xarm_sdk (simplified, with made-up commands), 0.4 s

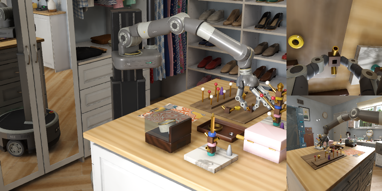R 673 520 61, 16 13 -98, 76 61 21, 24, tips 0 -25 176, 30 118 162, 0 22 178, -30 118 162. Base. Camera 2438 -394 823, -92 18 -34, 20 98 -2
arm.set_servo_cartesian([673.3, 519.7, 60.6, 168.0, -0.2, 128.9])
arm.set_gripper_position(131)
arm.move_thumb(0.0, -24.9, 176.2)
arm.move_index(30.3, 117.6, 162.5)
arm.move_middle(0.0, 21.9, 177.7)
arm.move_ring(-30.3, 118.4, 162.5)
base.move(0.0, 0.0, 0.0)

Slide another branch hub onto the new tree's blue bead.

arm.set_servo_cartesian([673.4, 519.9, 68.9, 168.1, -0.1, 128.9])
arm.set_gripper_position(49)
arm.move_thumb(0.0, -16.8, 173.3)
arm.move_index(30.3, 105.5, 170.4)
arm.move_middle(0.0, 9.9, 173.6)
arm.move_ring(-30.3, 105.6, 171.0)
